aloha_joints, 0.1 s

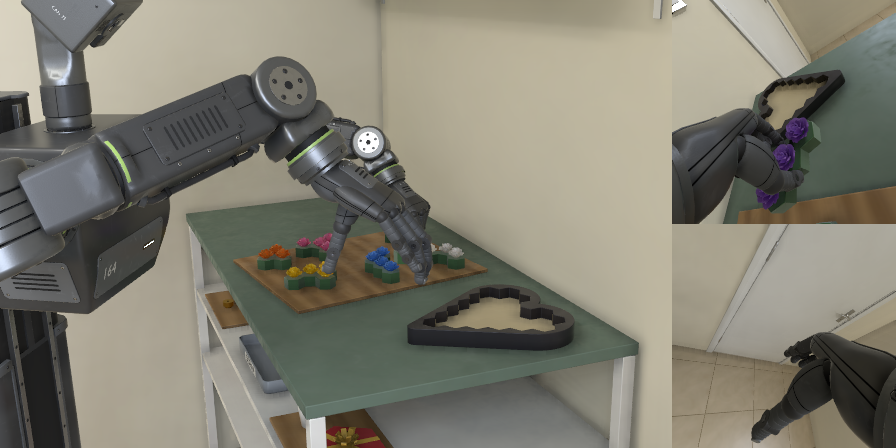R joints 114 57 -91 111 -101 81 -125, 524 -218 308, 0 0 -100, 100 0 0, 81, tips 13 -10 103, 18 89 104, 3 89 105, -11 90 102, -24 88 86. L joints 89 95 -98 97 111 -49 -37, 439 478 108, -1 0 -100, -87 50 1, 18, tips 13 -18 104, 12 -60 105, 5 -38 53, -9 -36 47, -18 -35 43. Torso joints 678. Base. Camera 699 -1039 603, -24 93 -28, 97 24 -4
[1.546, 1.657, -1.709, 1.695, 1.929, -0.862, -0.653, 0.23, 0.013, -0.018, 0.104, 0.012, -0.060, 0.105, 0.005, -0.038, 0.053, -0.009, -0.036, 0.047, -0.018, -0.035, 0.043, 1.984, 0.992, -1.593, 1.943, -1.770, 1.416, -2.175, 1.00, 0.013, -0.010, 0.103, 0.018, 0.089, 0.104, 0.003, 0.089, 0.105, -0.011, 0.090, 0.102, -0.024, 0.088, 0.086, 0.678, 0.000, 0.000, 0.000]

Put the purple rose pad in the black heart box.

[1.536, 1.550, -1.694, 1.700, 1.933, -0.872, -0.667, 0.04, 0.014, -0.032, 0.101, 0.014, -0.045, 0.101, 0.005, -0.038, 0.053, -0.009, -0.036, 0.047, -0.018, -0.035, 0.043, 1.984, 0.993, -1.593, 1.943, -1.770, 1.416, -2.175, 1.00, 0.013, -0.010, 0.103, 0.018, 0.089, 0.104, 0.003, 0.089, 0.105, -0.011, 0.090, 0.102, -0.024, 0.088, 0.086, 0.678, 0.000, 0.000, 0.000]
